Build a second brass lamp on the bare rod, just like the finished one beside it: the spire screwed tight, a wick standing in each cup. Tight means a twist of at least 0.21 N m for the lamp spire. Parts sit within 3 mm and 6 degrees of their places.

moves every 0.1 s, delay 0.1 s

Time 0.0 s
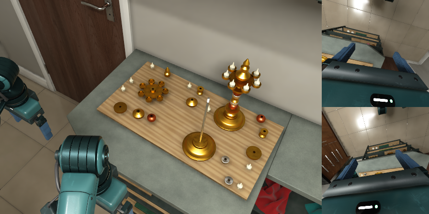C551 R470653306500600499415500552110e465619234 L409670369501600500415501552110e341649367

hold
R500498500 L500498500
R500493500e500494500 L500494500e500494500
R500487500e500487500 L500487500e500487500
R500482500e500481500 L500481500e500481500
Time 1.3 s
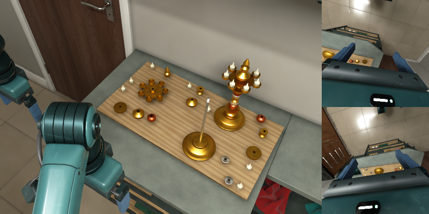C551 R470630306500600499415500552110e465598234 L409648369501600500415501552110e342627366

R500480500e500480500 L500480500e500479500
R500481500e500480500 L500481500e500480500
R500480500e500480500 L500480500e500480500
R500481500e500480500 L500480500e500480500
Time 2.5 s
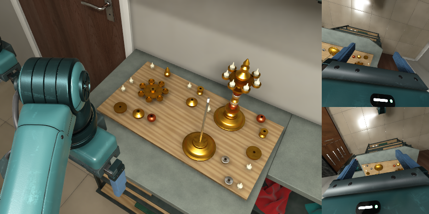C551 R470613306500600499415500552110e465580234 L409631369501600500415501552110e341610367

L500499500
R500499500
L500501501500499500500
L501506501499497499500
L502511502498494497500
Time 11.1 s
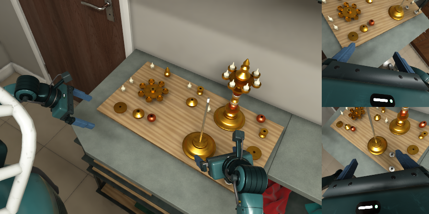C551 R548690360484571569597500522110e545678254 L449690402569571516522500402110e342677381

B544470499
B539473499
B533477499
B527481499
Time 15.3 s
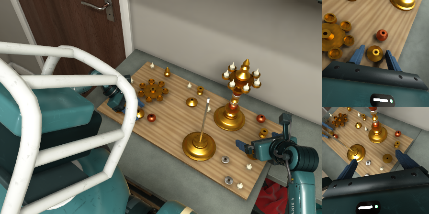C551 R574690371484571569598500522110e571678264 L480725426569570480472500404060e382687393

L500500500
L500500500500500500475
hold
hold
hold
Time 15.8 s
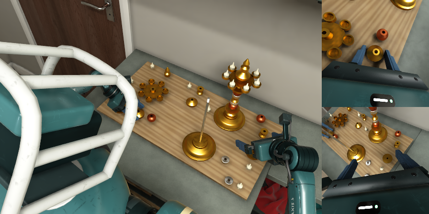C551 R574690371484571569598500522110e571678264 L480725426569570480472500404047e382687393

hold
hold
L500487500
L501473500
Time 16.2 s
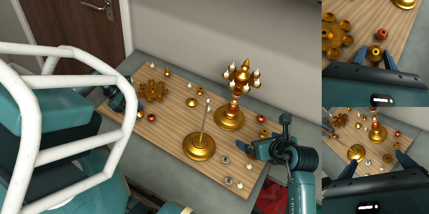C551 R574690371484571569598500522110e571678264 L480724426569570480472500404047e381687393

L504459497
L510452492
L519452486
L527457480500501500500
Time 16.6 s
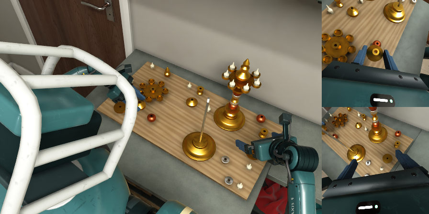C551 R574689371484571569598500522110e571678264 L485705423569570480472500404047e382682398

L532460477
L533460476
L533461476e534496512
L533461476
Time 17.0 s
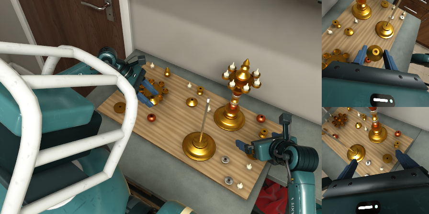C551 R574690371484571569598500522110e571678264 L498688412568570480471500404047e395679403

L532461476
L532461476
L532461476
L532461477
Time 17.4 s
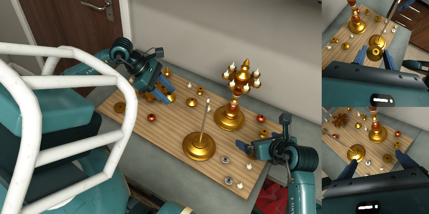C551 R574690371484571569598500522110e571678264 L512671402568570479471500404047e412674408

L532462477
L529464478
L522473483
L514482489
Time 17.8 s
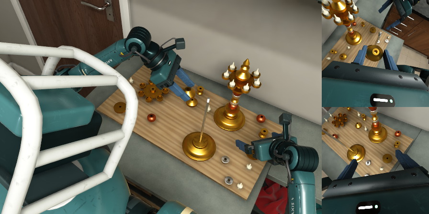C551 R574690371484571569598500522110e571678264 L524657393568570479471500404047e428665409

L508490495
L504494497
L502497499
hold
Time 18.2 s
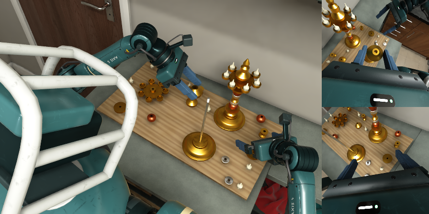C551 R574690371484571569598500522110e571678264 L527654391568570479471500404047e431662409

hold
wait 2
L511501497
L521502493
L525501492
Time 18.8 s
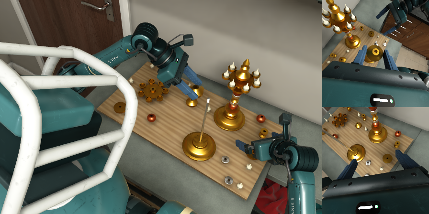C551 R574690371484571569598500522110e571678264 L531655390568570479471499404047e434662408

L522501493
L513503496
L504504499
L500504500500500500500
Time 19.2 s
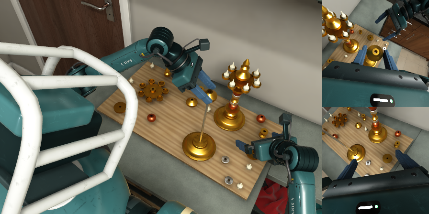C551 R574690371484571569598500522110e571678264 L538656388568570479471500404047e439661407

L499504500
L500505500
L500505500
L500503500
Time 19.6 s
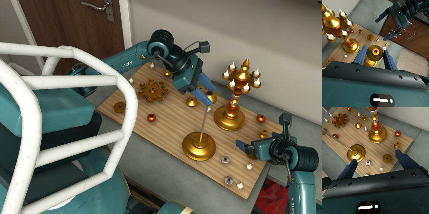C551 R574690371484571569598500522110e571678264 L538658388568570479471500404047e438662406

hold
hold
hold
L499501500499500498500
L498502501499500495500
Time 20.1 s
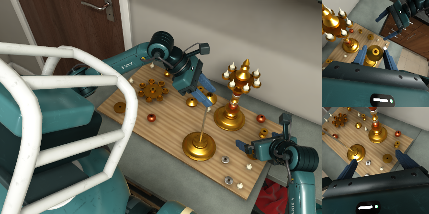C551 R574690371484571569598500522110e571678264 L537659388569569479471499404047e438663406

L498503501499500495500
L498504500499500497500e496511497
L499505500
L500505500
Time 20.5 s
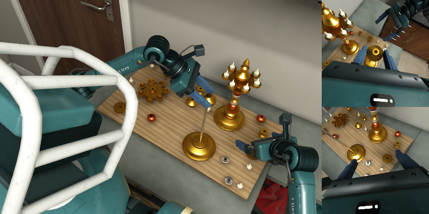C551 R574690371484571569598500522110e571678264 L537661388572565478471500404047e436667406

L500505500501500502500
L500505500501500504500
hold
L500500500500500501500
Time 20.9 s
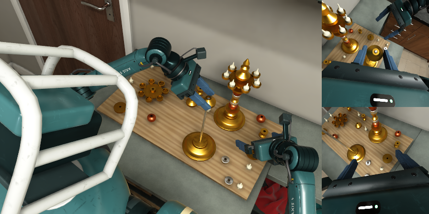C551 R574690371484571569598500522110e571678264 L537662388570568479471500404047e437667405

L500499500
hold
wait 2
R504510505500500500491 L500508500501500501500
R508521510500500500477 L500517500501500502500
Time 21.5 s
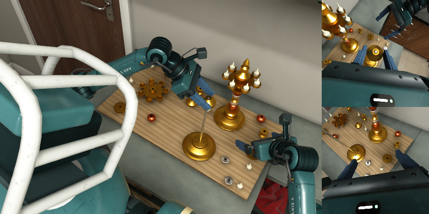C551 R575690371484571569598500522110e571679265 L537662388570569479471500404047e437667405

R511529513 L500526500
R513532515499500500475 L500531500
R513534516 L500535500
R513533516500500500487 L500536500
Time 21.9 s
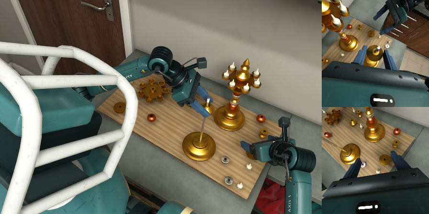C551 R580703377484571568598501522076e568684271 L538674388568570479471500404047e434673404

R511527512 L499538500
R508519508 L499538500
R505510505 L500537500
R502506503 L500537500
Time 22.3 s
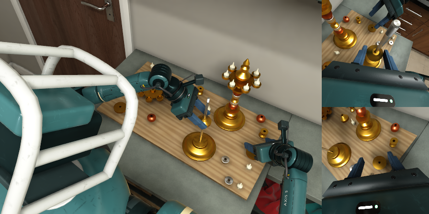C551 R584713382484571569597501522067e567686275 L538693388568570479471500404047e429681401

R501503501 L500537500
R500501500500500500503 L499537500
L499533500
R500500500500500500496 L499530500
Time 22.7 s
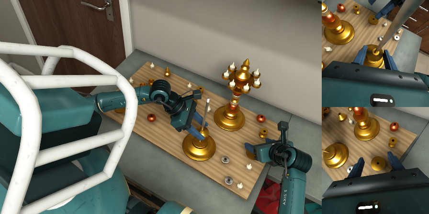C551 R584714382484571569598501522070e567686275 L538707388568570479471500404047e427687397

L500523500
L500517500
L500509500
hold
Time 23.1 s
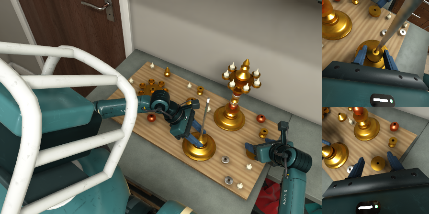C551 R584714382484571569598501522066e567686275 L538716389569570479471500404047e426689395

hold
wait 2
R500508499 L500501500500500501514
R500517498499501500500 L500501500500500501511
R500521499
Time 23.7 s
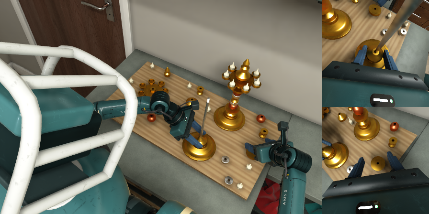C551 R584718382484571568598501522066e566687275 L538717389568570479471499404058e426689395

R501520500
R500519499
R500516499501500500475 L498499500
R500509500 L490495502e490502500
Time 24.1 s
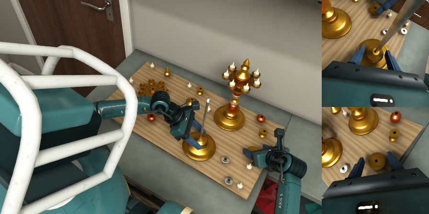C551 R584725381484571568598501521066e564690275 L538716389568570479471499404058e426689395

R500503500500500499500 L479491507500500500503
L468488514
L461488519500500500496
L459493525
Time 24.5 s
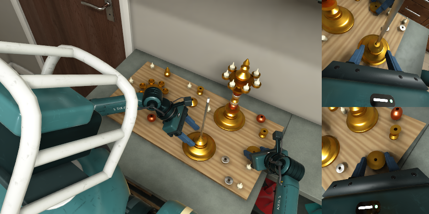C551 R584726381485571569598500521053e564690275 L527712393568570480472500404060e414688398

L459499531500500500495
L459502534
L459503534
L461502532
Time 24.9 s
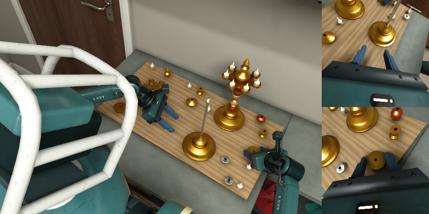C551 R584726381485571568598500521053e564690275 L509712406568570480472500404051e398685400

L464502530500500500496
L471502525
L479501518
L489501509
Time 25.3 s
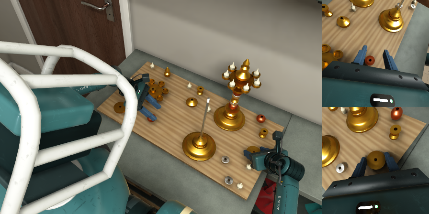C551 R584726381485571568598500521053e564690275 L495712418569570480472500404047e388682400

hold
hold
hold
R500490500
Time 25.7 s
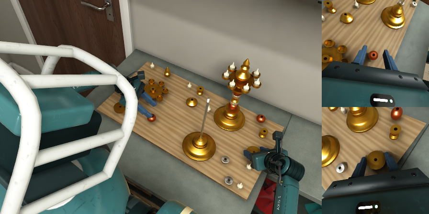C551 R584726381485571568598500522053e564690275 L493713419568570480472500404047e387682400

R500477500e504496501
R498462501
R493455500500499501500
R485453499500498501500
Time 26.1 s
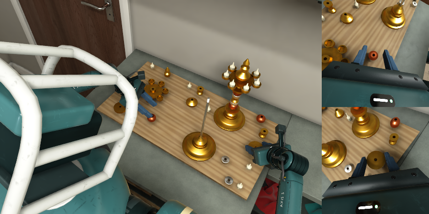C551 R583713381484572568598501522053e567686275 L494713419568570480472500404047e387682400

R476455499500497500500
R470458499501496500500
R469459498501496500500
R468460498500496500500
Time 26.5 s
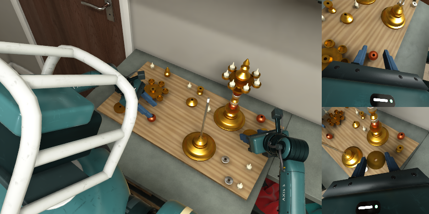C551 R570692381481571567596500527053e570682275 L494713419568570480472500404047e387682400

R468459498500496500500
R468460498500496501500
R468459498500496501500e504493518
R468459498500496500500
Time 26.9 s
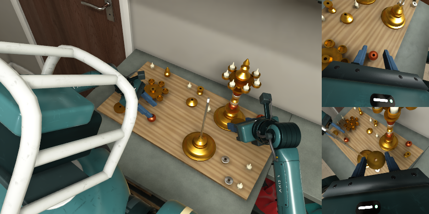C551 R557677380477571566595501532053e572678281 L494713419568570480472500404047e387682400

R468460498500496500500
R469461498500497500500
R472464498501497500500
R479473499501497500500
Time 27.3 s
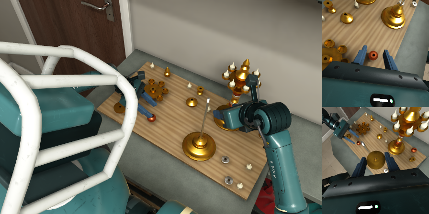C551 R545661379475571565593500536053e574672291 L494713419568570480472500404047e387682400

R486482499500498501500
R492490499
R496494500
R498497500
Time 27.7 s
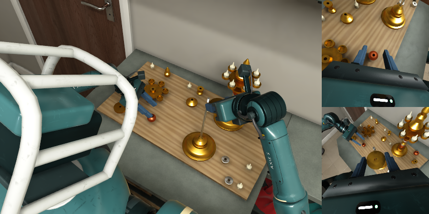C551 R540655379473571565593501538053e574669295 L494713419568570480472500404047e387682400

hold
hold
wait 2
R495501511
R491501522
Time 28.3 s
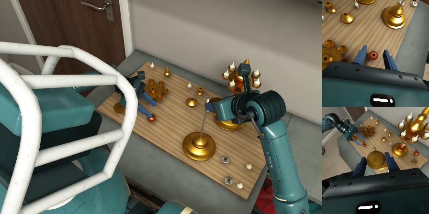C551 R539655381473571565593501538053e574669296 L494713419568570480472500404047e387682400

R489501526
R490502522
R494503512
R498503504
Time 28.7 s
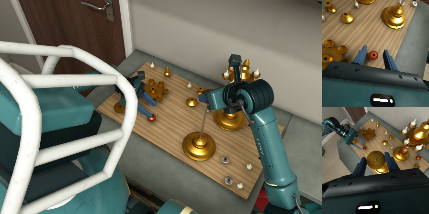C551 R536656389473571564593501538053e572669304 L493713419568570480472500404047e387682400

R500504500
R500504500
R500505500
R500505499
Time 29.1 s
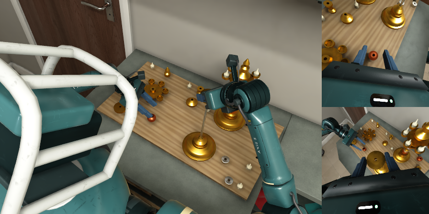C551 R536659390473571565593501538053e571670304 L494713419568570480472500404047e387682400

R500503499
hold
hold
R501500500502499500500
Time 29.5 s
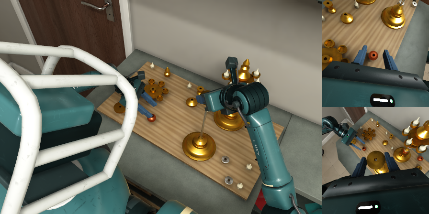C551 R535660390473571565593501538053e571671303 L494713419568570480472500404047e387682400

R501502499504499502500
R501503498505500502500
R500504498504500502500
R500504499503500501500
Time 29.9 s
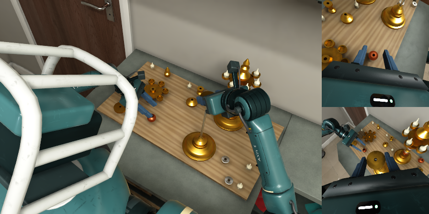C551 R536661389471566569592501538053e571674299 L493713419568570480472500404047e387682400

R500505499
R500505499499500500500
R500505500496500498500
R500503500495500498500
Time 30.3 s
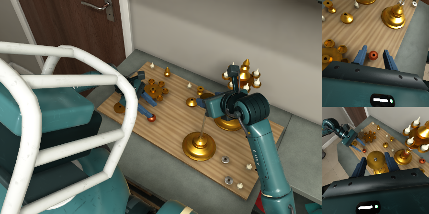C551 R536663390471567568592501538053e571674299 L494713419568570480472500404047e387682400

R500501500
hold
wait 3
R499499500
hold
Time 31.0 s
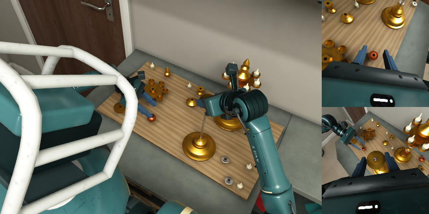C551 R536663390472569566592501538053e571674300 L494713419568570480472500404047e387682400

hold
hold
R499509500498500499500 L500508500
R499519500e496509497 L500517500
R499528500498500500500 L500521499499501500500
